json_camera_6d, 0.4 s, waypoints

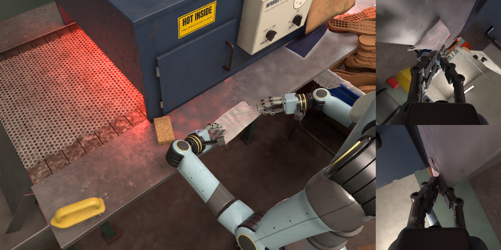R 280 -65 1180, -97 14 20, 23 78 58, 3. L 114 15 1070, 62 -31 72, -23 -95 -22, 8. Camera 934, 0 -59 -81
{"right": {"position": [0.280, -0.065, 1.180], "rotation": [0.077, -0.608, 0.791, 0.234, 0.782, 0.578], "gripper": 0.003}, "left": {"position": [0.114, 0.015, 1.070], "rotation": [-0.752, 0.032, 0.658, -0.229, -0.949, -0.216], "gripper": 0.008}}

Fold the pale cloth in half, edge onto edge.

{"right": {"position": [0.281, -0.065, 1.180], "rotation": [0.077, -0.607, 0.791, 0.234, 0.782, 0.578], "gripper": 0.005}, "left": {"position": [0.114, 0.009, 1.076], "rotation": [-0.786, -0.172, 0.594, 0.062, -0.978, -0.202], "gripper": 0.007}}
